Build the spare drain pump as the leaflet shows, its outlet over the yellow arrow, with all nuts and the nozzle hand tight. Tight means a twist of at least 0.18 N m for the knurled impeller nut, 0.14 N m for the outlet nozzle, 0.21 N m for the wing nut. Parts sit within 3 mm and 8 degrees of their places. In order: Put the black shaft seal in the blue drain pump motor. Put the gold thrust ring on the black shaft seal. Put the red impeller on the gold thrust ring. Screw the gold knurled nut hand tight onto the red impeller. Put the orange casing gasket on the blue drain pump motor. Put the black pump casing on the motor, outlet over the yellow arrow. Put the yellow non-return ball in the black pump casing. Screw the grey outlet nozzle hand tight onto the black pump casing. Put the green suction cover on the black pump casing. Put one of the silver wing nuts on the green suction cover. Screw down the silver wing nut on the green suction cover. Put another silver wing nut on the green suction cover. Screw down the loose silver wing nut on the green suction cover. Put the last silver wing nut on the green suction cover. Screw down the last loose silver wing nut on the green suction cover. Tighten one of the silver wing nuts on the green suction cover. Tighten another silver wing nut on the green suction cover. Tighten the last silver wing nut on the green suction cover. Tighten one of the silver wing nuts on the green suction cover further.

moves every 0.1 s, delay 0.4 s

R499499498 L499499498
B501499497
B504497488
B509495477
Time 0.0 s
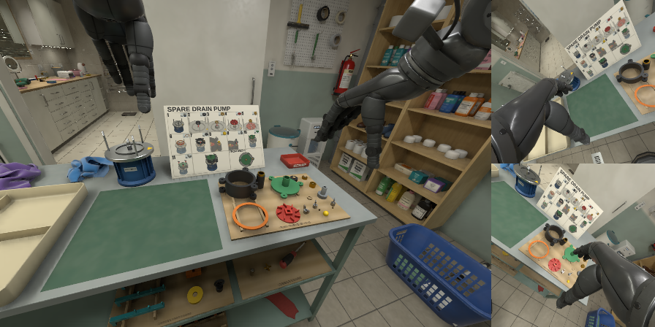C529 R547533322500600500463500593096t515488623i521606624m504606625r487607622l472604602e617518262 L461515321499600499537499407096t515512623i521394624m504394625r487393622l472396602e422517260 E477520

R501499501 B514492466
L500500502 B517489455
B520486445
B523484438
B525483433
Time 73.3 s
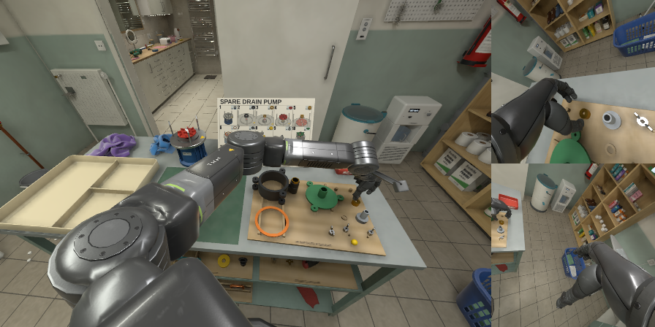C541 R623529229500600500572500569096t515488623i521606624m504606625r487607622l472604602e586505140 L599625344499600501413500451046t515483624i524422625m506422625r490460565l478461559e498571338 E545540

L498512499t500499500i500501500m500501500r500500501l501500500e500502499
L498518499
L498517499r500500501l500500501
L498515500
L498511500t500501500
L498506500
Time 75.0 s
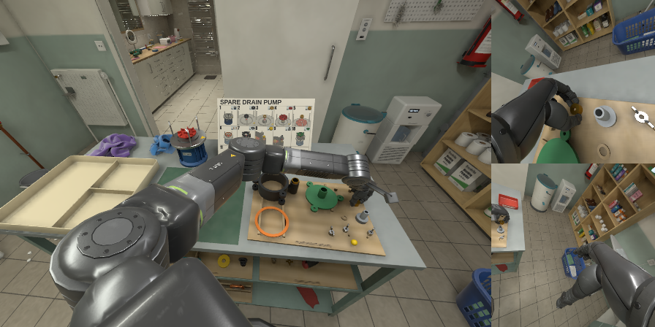C541 R623529229500600500572500569096t515488623i521606624m504606625r487607622l472604602e586505140 L598635344499600501413500451020t515471625i524436626m506436625r490460566l479461560e498575337 E545540

Lm500507498r500500497l501500497
hold
Lr500500497
Lr500500497l500500498
hold
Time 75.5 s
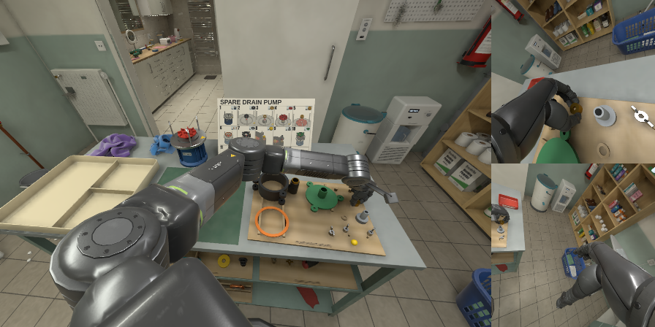C541 R623529229500600500572500569096t515488623i521606624m504606625r487607622l472604602e586505140 L598635344499600501413500451017t515469624i524437625m506437624r490460563l479461557e498575337 E545540

Lr500499497l500500498
hold
hold
L499483500r499499499l500499499
L497468502
L484464508500496500500
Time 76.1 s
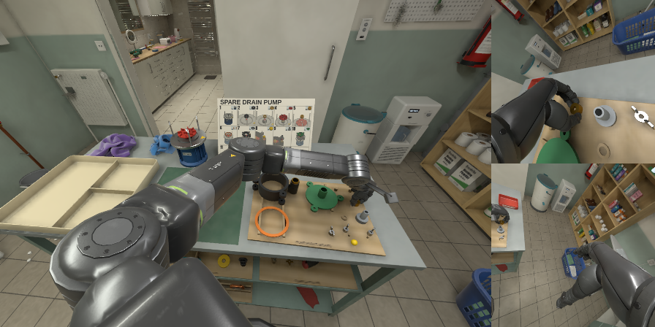C541 R623529229500600500572500569096t515488623i521606624m504606625r487607622l472604602e586505140 L598635344499600501413500451017t515469624i524437625m506437624r491460558l479461553e498575337 E545540

L469470515500492501500r500499499l500499499
L457476520500490500500e464486516
L452483520499489500500e459488515
L450487520499488500500
L451488519500488501500
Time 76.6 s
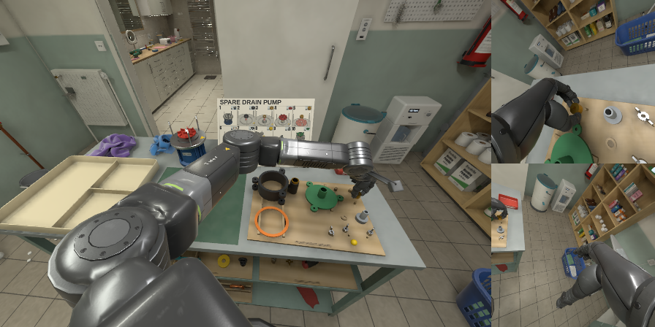C541 R623529229500600500572500569096t515488623i521606624m504606625r487607622l472604602e585505140 L593624346499600501415500448017t515469624i524437625m507437625r490459557l479460552e495571339 E545540

L451487521500488501500
L450488523500487500500
L450488522500488500500e457492501
L448487522499488501500e457490499
L449486522499488501500e459491497
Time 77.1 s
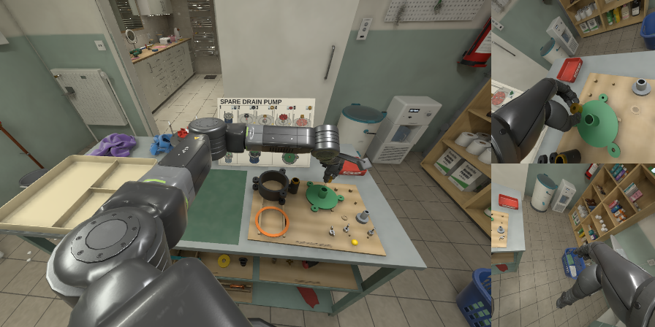C541 R623529229500600500572500569096t515488623i521606624m504606625r487607622l472604602e586505140 L569615357499600501428500431017t515469623i524437625m507437625r490458556l478459551e474566346 E545540

L449488522500487501500e460492495
L452487522500488500500e463492493
L453488521500488500500e464492491
L453489520500488501500
L451488520500488501500
